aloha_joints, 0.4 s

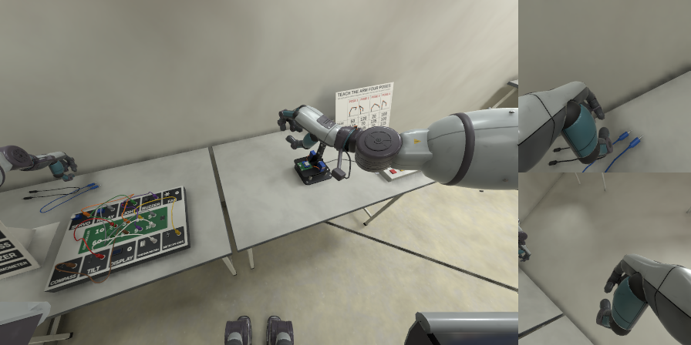R joints 117 67 -125 136 -32 -26 117, 574 -82 394, 51 49 -71, 50 50 71, 6, tips 24 39 133, 26 77 135, 9 54 93. L joints 75 73 -91 51 102 -28 0, 646 884 97, 0 0 -100, -91 -41 0, 9, tips 24 -38 133, 26 -79 135, 9 -54 93. Torso joints 548. Base. Head 0 51. Camera 133 0 742, 63 0 -78, 0 -100 0
[1.315, 1.267, -1.594, 0.884, 1.772, -0.488, 0.000, 0.07, 0.024, -0.038, 0.133, 0.026, -0.079, 0.135, 0.009, -0.054, 0.093, 2.051, 1.161, -2.190, 2.367, -0.559, -0.457, 2.037, 0.05, 0.024, 0.039, 0.133, 0.026, 0.077, 0.135, 0.009, 0.054, 0.093, 0.548, 0.000, 0.000, 0.000, 0.000, 0.888]

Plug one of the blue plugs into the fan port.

[1.266, 1.237, -1.580, 0.844, 1.799, -0.451, -0.026, 0.07, 0.024, -0.038, 0.133, 0.026, -0.079, 0.135, 0.009, -0.055, 0.093, 2.048, 1.161, -2.188, 2.366, -0.562, -0.456, 2.040, 0.05, 0.024, 0.039, 0.133, 0.026, 0.077, 0.135, 0.009, 0.054, 0.092, 0.548, 0.000, 0.000, 0.000, -0.001, 0.885]
